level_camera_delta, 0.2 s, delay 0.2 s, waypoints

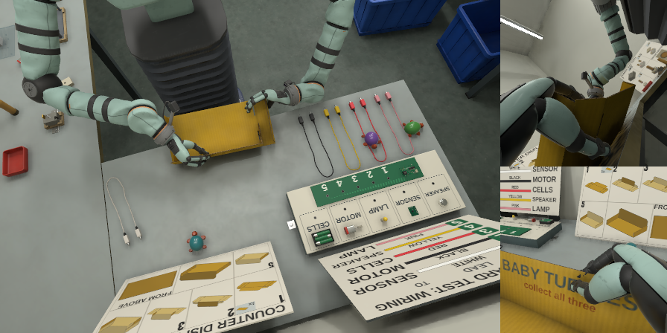R -176 780 308, 70 70 12, 20 -3 -98, 0, tips 16 37 103, 18 44 106, 3 42 104. L -37 798 463, -77 48 -42, 49 87 10, 51, tips 12 -1 105, 18 -64 105, 4 -64 105. Base. Camera 853, -5 94 33, 100 6 0

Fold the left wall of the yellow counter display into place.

R500505501499499501501t503535476i497469481m501488493 L502505499500500499449t504453489i499528491m500513495 B500500500
